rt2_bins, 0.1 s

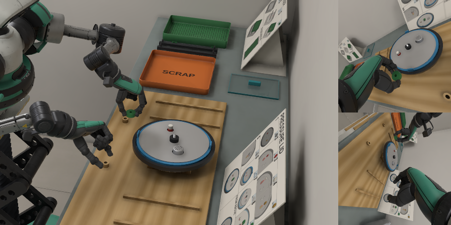R 459 -300 217, 63 -13 -76, 21 98 0, 24, tips 15 20 124, 15 74 126, 6 43 74, -10 40 66, -21 40 59. L 455 36 149, 1 0 -100, -91 -41 -1, 23, tips 15 -27 124, 24 -65 125, 7 -65 125, -10 -43 56, -22 -42 51. Base. Camera 781 -1453 1149, -11 83 -55, 98 17 6

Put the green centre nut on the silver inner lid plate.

0 128 128 128 128 128 128 191 128 128 128 128 128 128 128 128 128 128 128 128 128 128 128 140 125 129 128 128 149 233 128 128 128 128 128 128 128 128 128 128 128 128 128 128 128 128 128 128
